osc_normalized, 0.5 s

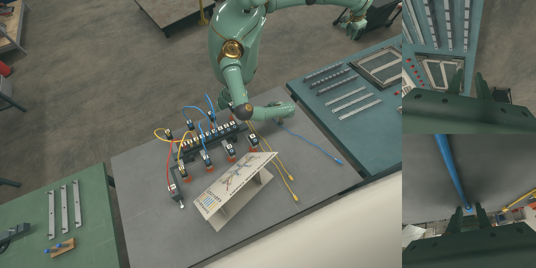R 303 -231 16, -62 34 -71, -49 -87 0, 30. L 619 308 236, 20 18 -96, -66 75 0, 30. Base. Camera 400 -1026 1087, -32 38 -87, 88 45 -13

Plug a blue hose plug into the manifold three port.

[0.000, 0.001, -0.003, 0.000, 0.000, 0.000, 1.00, 0.000, 0.000, 0.000, 0.000, 0.000, 0.000, 0.46, 0.000, 0.000, 0.000]
